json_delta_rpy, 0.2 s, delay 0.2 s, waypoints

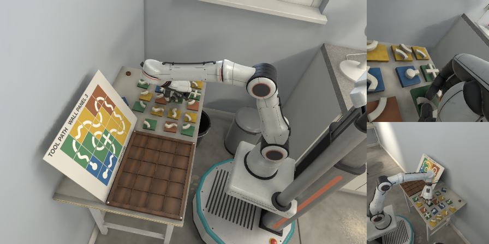R 564 -81 41, -3 -5 -100, -57 -82 6, 0, tips 25 51 155, 26 80 156, 9 64 89, -14 60 80, -31 59 73. Base. Camera 312 756 930, 14 -62 -77, -93 -35 11

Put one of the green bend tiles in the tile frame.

{"arm": {"position": {"x": -0.5, "y": 55.0, "z": 18.4}, "rotation": {"roll": 0.1, "pitch": 0.1, "yaw": 19.3}, "thumb": {"thumb_x": 1.0, "thumb_y": 6.9, "thumb_z": -2.6}, "index": {"index_x": 1.2, "index_y": -6.9, "index_z": -3.3}, "middle": {"middle_x": 0.0, "middle_y": 0.1, "middle_z": -0.2}, "ring": {"ring_x": -0.2, "ring_y": 0.5, "ring_z": -0.4}, "little": {"little_x": 0.9, "little_y": -0.3, "little_z": 0.7}}, "base": {"forward": 0.3, "left": 0.0, "turn_left": 0.0}}
